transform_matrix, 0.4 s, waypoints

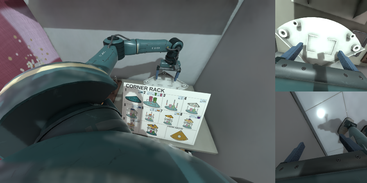R 32 -377 443, 1 -3 -100, -53 85 -3, 110. L 536 336 997, 0 0 -100, -67 74 0, 110. Base. Head 52 46. Camera 79 63 1382, 43 55 -72, 78 -62 0
right matrix: -0.850 -0.527 0.013 0.032 -0.527 0.849 -0.028 -0.377 0.004 -0.031 -1.000 0.443; gripper: 0.110
left matrix: -0.743 -0.669 -0.002 0.536 -0.669 0.743 0.001 0.336 0.001 0.002 -1.000 0.997; gripper: 0.110
base: 0.000 0.000 0.000
head: 0.901 0.801

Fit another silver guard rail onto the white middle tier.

left matrix: -0.961 -0.278 -0.007 0.525 -0.278 0.961 -0.003 0.328 0.008 -0.001 -1.000 1.043
